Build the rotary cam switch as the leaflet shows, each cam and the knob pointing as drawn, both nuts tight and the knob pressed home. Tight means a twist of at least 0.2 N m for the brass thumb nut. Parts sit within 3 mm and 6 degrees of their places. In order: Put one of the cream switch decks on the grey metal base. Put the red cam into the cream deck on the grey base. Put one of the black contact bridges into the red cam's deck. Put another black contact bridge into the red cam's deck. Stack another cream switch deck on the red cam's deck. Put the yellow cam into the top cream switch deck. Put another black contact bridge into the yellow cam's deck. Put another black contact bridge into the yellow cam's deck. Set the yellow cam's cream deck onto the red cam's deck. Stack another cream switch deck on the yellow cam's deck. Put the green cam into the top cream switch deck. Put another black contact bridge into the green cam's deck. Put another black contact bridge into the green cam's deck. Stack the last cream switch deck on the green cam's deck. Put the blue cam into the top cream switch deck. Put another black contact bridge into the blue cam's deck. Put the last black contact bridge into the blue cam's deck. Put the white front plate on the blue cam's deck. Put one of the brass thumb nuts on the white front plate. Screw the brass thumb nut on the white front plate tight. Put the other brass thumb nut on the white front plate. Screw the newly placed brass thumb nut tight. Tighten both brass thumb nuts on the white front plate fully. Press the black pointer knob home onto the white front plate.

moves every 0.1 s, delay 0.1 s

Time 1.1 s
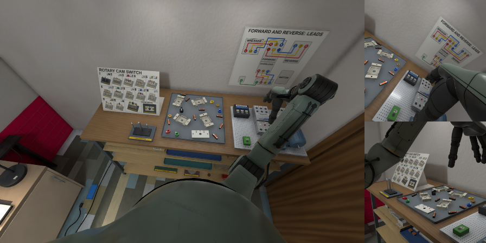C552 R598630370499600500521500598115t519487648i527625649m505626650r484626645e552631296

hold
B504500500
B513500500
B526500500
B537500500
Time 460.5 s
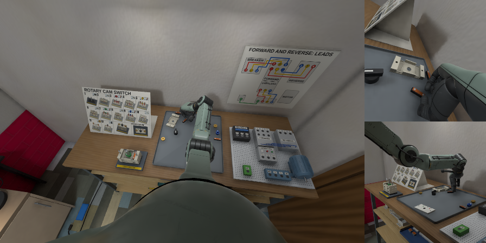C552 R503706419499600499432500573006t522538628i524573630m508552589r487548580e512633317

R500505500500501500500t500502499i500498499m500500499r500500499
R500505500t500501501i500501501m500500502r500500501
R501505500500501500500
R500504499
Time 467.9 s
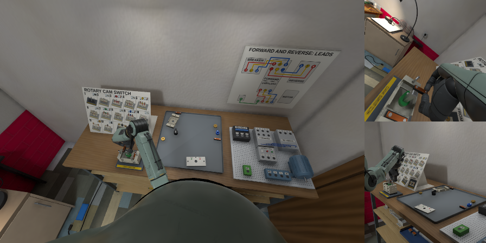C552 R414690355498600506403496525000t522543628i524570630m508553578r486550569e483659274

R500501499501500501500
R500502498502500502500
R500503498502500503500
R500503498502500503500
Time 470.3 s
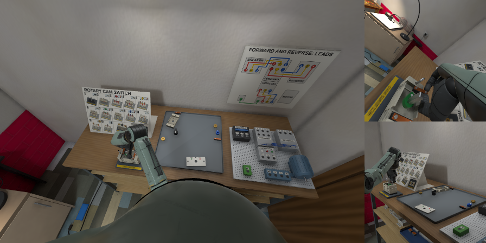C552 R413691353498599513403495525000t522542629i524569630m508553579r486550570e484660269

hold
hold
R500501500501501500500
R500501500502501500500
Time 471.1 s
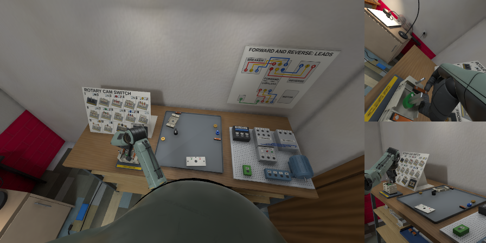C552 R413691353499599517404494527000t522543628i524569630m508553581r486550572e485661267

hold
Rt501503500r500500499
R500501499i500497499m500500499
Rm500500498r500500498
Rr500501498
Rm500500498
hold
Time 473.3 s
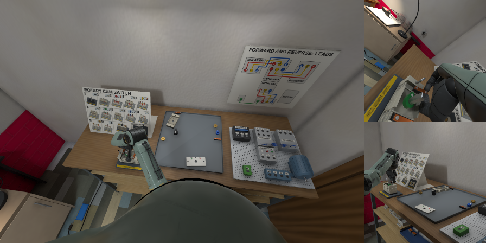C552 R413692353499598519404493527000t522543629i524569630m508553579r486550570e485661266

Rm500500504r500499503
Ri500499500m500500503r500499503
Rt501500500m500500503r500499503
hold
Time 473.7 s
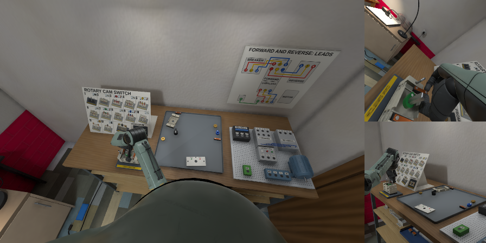C552 R413692353499598519404493527000t522543628i524570630m508553583r487549574e485661266

Rm500500502
Rr500500501
Rm500500501
Rm500500501r500500501
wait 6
Rm500500501r500500501
hold
hold
hold
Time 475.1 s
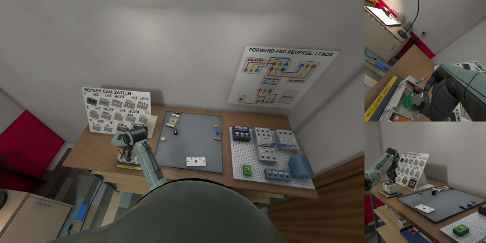C552 R413692353499598518404494527000t522543628i524570631m508553587r487549578e485661266

Ri500499500
Rt501500500i500499500
Rt500499500i500501500
hold
Rt500498500i500502500
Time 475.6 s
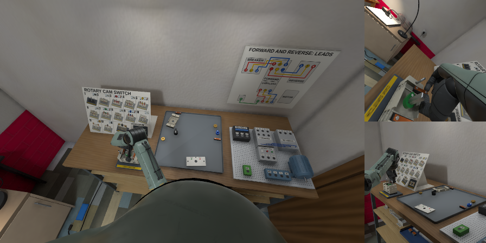C552 R413692353499598518404494527000t521543628i524570631m508553587r487549578e485661266

Ri500502500
Rt501493501i499505500
Rt501491502i499505500m500500501r500500501
Rt502491502m500500502
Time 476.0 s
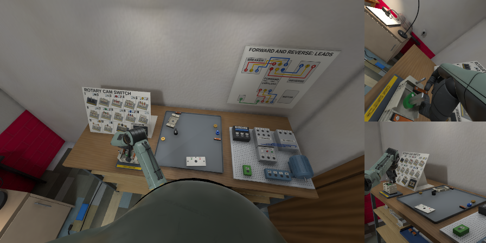C552 R413692353499598518404494527003t521541628i524573631m508553587r487549578e485661266

Rt502493501r500500502
Rt503495501
hold
Rt503497500
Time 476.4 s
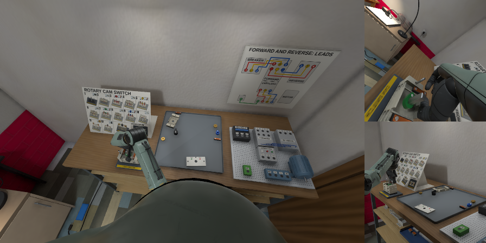C552 R413692354499598518404494527012t521534628i523577631m508553589r487549580e485661266

Rt503498500
hold
Rt503499501
Rt504500501
hold
Rt504500501
hold
Rt503500502
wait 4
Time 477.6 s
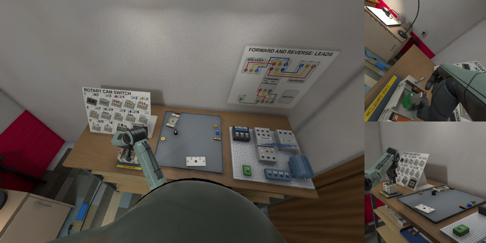C552 R413691354499598518404494527011t522534629i523577631m508553589r486549580e485661267

Rt504500501
hold
Rt504501501
hold
hold
hold
hold
hold
Rt503501500
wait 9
Rt503500500
hold
hold
hold
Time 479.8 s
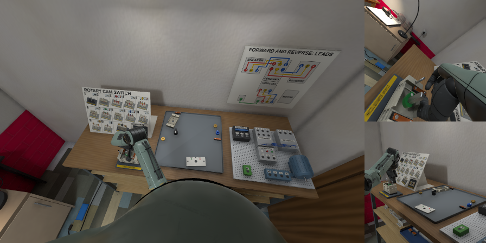C552 R413691354499598518404494527010t522536628i523577631m508553589r486549580e485661266

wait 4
Rt503499501
R499501499500500500500t504497501i500502500
R499501500t504494502i500505499
R500500502499499500500t504496501i500502499
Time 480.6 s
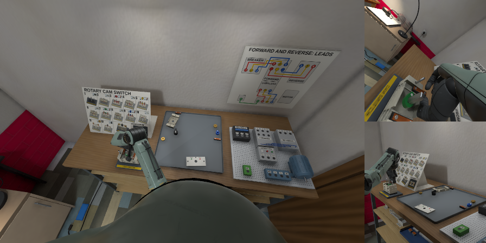C552 R413691354499598518404494527012t523535628i523578631m508553589r486549580e485661267

R501499505498498500500t503493502i499504500
R502498507497497499500i500502500
R504496508496496499500t500492501i499505500
R506495508496494500500t497499499i500502500
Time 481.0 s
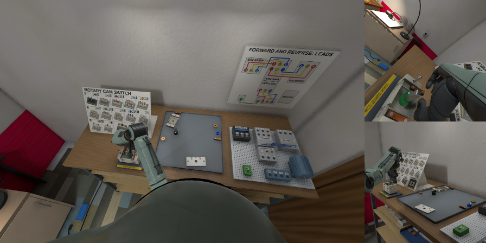C552 R414691356499599514403496523021t526528630i523582630m508553589r486549580e484660270

R510494505495493499500t496498499i499504500
R514494503494493499500t497500499
R515495501494493499500t498496500i499505500
R516496500494494499500t500499500i500502500
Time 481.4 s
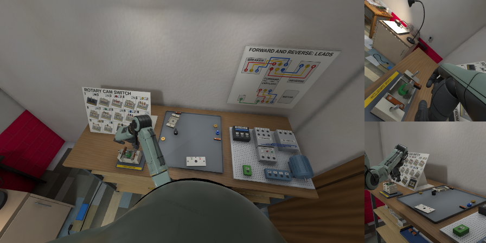C552 R419689357499600506401498513025t522526629i522587630m508553589r486549580e483658277

R515498499495495499500t499496503i499504502
R513499498496496499500t497494508i498506508
R511500498497497499500t497491513i498506511
R507501499t498495509i500501501
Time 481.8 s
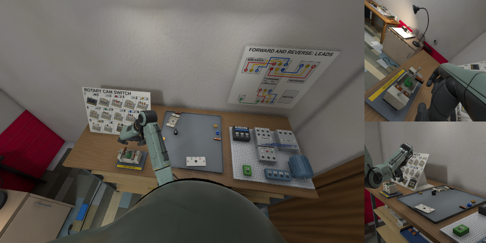C552 R425688356500600500400500506034t520520635i521593636m508553589r486549580e484656281

R503501499t499498503i499502503
R501500499t499497504i499505507
Rt500494507i499509512
Rt498491507
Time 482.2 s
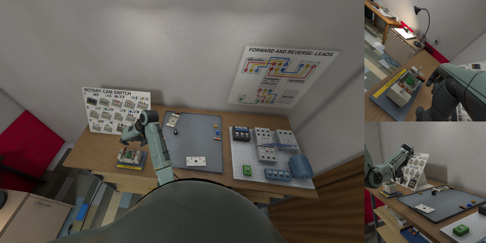C552 R426688356500600499400500505045t518513645i519600646m508553589r486549580e484656282

Rt499494504i500506504
Rt501496501i500504501
Rt503498500
Rt502499500
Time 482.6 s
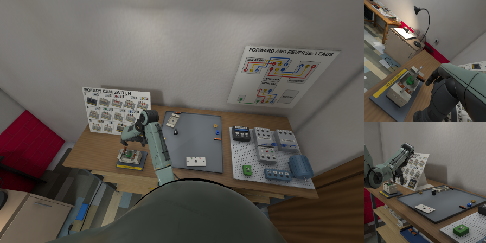C552 R426688356500600499400500505054t518507649i519606650m508553589r486549580e484656282

hold
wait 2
R500500498500499500500
R500500496
R500500496
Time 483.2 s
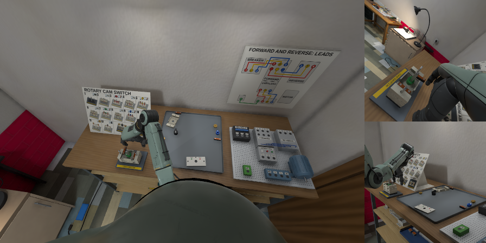C552 R426688355500600499400500504055t520506649i519606650m508553589r486549580e484656281

R500500496
R499500495
R499500495
R500499495
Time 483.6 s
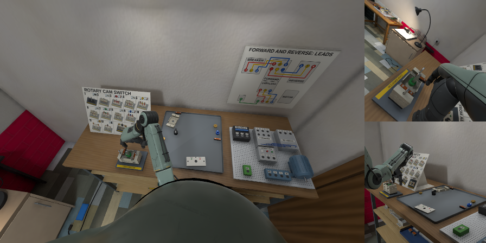C552 R426688353500600499400500504055t520506649i519606650m508553589r486549580e485657280

R500499494499500500500
R500499494
R500500495
R499500495
